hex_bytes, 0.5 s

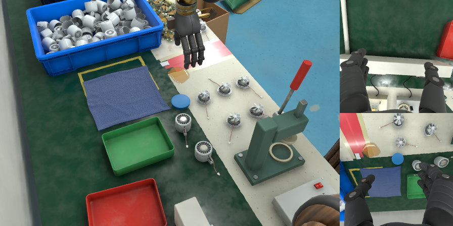R 38 630 800, 1 100 0, 39 -1 -92, 101, tips 0 -60 145, 23 58 146, 0 58 146, -23 58 146. L 75 626 82, -25 96 -11, -39 0 92, 126, tips 0 76 145, 23 -74 147, 0 -74 147, -23 -74 147. Camera 857, -1 76 65, 100 2 0

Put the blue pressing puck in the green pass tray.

74C83F98A8008008004E880081A80B8007B27FB8007B27FB8007B27FB7F98077FF7EE9637FA000800800800800800800800800800800800800
